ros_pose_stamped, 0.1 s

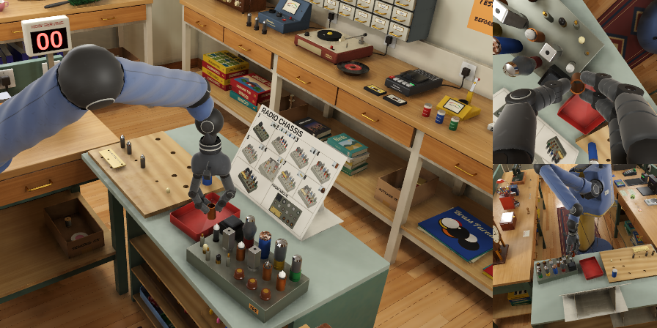R 262 -846 169, -6 -7 -100, 7 99 -8, 13, tips 0 -17 176, 15 18 178, -15 18 178. Base. Camera -1026 -981 1127, 85 3 -53, 8 -99 6
pose: {position: {x: 0.2617, y: -0.8459, z: 0.1685}, orientation: {x: -0.037, y: -0.998, z: 0.039, w: 0.027}}
gripper: {position: 0.0126}
thumb: {thumb_x: 0.0000, thumb_y: -0.0174, thumb_z: 0.1762}
index: {index_x: 0.0152, index_y: 0.0176, index_z: 0.1780}
middle: {middle_x: -0.0152, middle_y: 0.0179, middle_z: 0.1776}
base: {forward: 0.0000, left: 0.0000, turn_left: 0.000}

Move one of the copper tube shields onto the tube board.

pose: {position: {x: 0.2960, y: -0.8080, z: 0.1625}, orientation: {x: -0.037, y: -0.998, z: 0.036, w: 0.029}}
gripper: {position: 0.0006}
thumb: {thumb_x: 0.0000, thumb_y: -0.0070, thumb_z: 0.1723}
index: {index_x: 0.0152, index_y: 0.0080, index_z: 0.1748}
middle: {middle_x: -0.0152, middle_y: 0.0096, middle_z: 0.1746}
